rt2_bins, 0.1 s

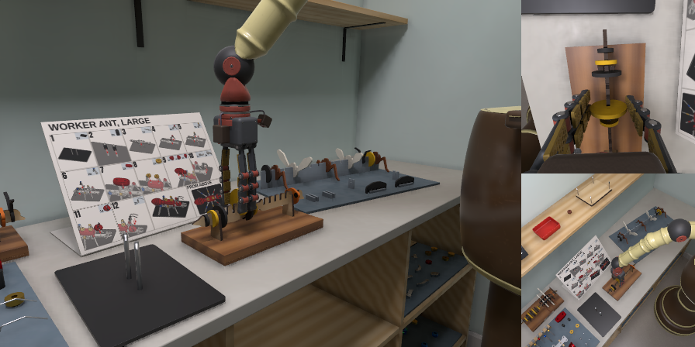R 320 606 100, 1 0 -100, 94 34 1, 58. Base. Camera -431 849 338, 90 -36 -23, -37 -93 0

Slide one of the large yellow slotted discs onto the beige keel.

0 128 128 127 128 128 128 151 128 128 128
